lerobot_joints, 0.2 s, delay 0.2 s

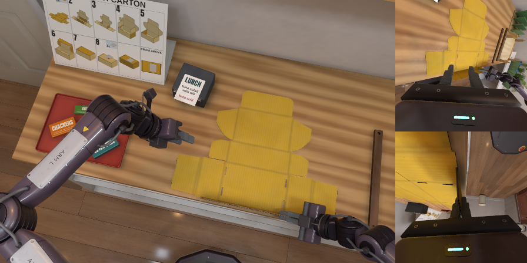R joints 59 67 -99 108 -25 12 28, 405 -132 927, 13 71 -70, -98 0 -18, 2. L joints 83 63 -86 94 -61 25 -50, 530 209 1091, 11 -61 -78, 4 -78 62, 36. Torso joints 855. Base. Camera 258 108 2023, 31 7 -95, 21 -98 0
{"right_j1.pos": 59.1, "right_j2.pos": 66.8, "right_j3.pos": -98.5, "right_j4.pos": 108.0, "right_j5.pos": -25.4, "right_j6.pos": 11.6, "right_j7.pos": 28.1, "right_grip.pos": 2, "left_j1.pos": 82.5, "left_j2.pos": 63.3, "left_j3.pos": -86.1, "left_j4.pos": 93.8, "left_j5.pos": -61.0, "left_j6.pos": 25.1, "left_j7.pos": -50.0, "left_grip.pos": 33, "t1.pos": 855.5, "forward.pos": 0.0, "left.pos": 0.0, "turn_left.pos": 0.0}

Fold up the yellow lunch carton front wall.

{"right_j1.pos": 67.2, "right_j2.pos": 53.1, "right_j3.pos": -99.7, "right_j4.pos": 89.1, "right_j5.pos": -45.0, "right_j6.pos": 31.1, "right_j7.pos": 42.7, "right_grip.pos": 0, "left_j1.pos": 80.6, "left_j2.pos": 61.1, "left_j3.pos": -86.3, "left_j4.pos": 83.5, "left_j5.pos": -63.5, "left_j6.pos": 41.6, "left_j7.pos": -54.2, "left_grip.pos": 35, "t1.pos": 854.7, "forward.pos": 0.0, "left.pos": 0.0, "turn_left.pos": 0.0}
